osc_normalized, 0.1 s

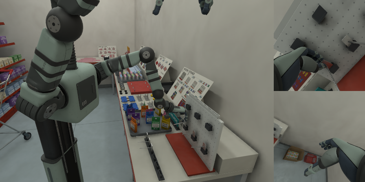R 526 -212 1554, 0 0 -100, 100 0 0, 81, tips 13 -10 103, 18 89 104, 3 89 105, -11 90 102. L 584 315 973, 36 16 -92, -85 -36 -40, 3, tips 13 -32 105, 20 -48 105, 5 -47 106, -9 -36 47. Base. Camera 545 -596 1523, -26 89 -38, 96 28 0

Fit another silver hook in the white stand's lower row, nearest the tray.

[0.000, 0.000, 0.000, 0.000, 0.000, 0.000, -1.00, 0.000, 0.000, 0.000, 0.000, 0.000, 0.000, 0.000, 0.000, 0.000, 0.000, 0.000, 0.000, 0.000, 0.000, 0.000, 0.000, 0.000, 0.000, 0.80, 0.000, 0.007, -0.001, 0.000, 0.000, 0.000, 0.000, 0.000, 0.000, 0.000, 0.000, 0.000, 0.000, 0.000, 0.000]
